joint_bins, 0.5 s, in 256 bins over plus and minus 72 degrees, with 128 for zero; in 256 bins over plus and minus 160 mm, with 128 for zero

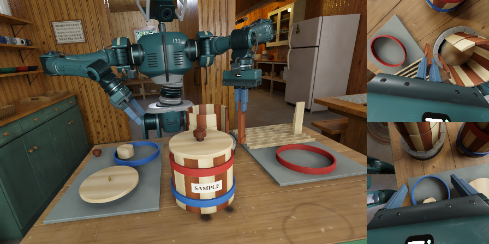R joints 86 53 -94 107 -72 58 137, 441 -118 171, 0 55 -84, 100 1 0, 110. L joints 101 38 -106 80 100 -83 -5, 541 226 195, 0 0 -100, -71 -70 0, 8. Torso joints 479. Base. Camera 1155 -17 372, -95 7 -32, 10 99 -8

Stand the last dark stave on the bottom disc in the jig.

128 128 128 128 128 128 128 255 128 122 129 134 129 129 110 0 128 128 128 128
